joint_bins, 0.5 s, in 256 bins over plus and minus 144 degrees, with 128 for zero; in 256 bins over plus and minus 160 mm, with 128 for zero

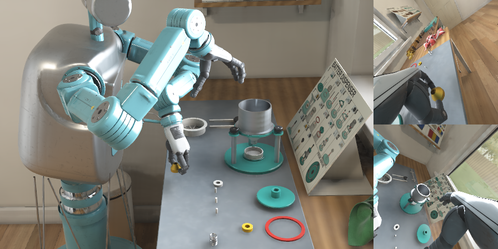R joints 115 65 -59 108 104 -90 9, 470 -272 342, 0 0 -100, 77 64 0, 96, tips 15 -29 113, 21 123 113, 5 122 115. L joints 85 -6 -91 104 44 -71 53, 356 -187 44, 0 0 -100, -50 86 0, 15, tips 17 -25 107, 18 -66 108, 6 -44 65. Torso joints 200. Base. Camera 448 -1522 865, -4 89 -45, 100 3 -3

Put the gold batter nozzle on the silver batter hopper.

128 128 128 128 128 128 128 255 128 128 128 127 127 129 128 127 129 128 128 128 128 128 128 128 1 128 127 128 128 130 128 128 128 127 128 128 128 128
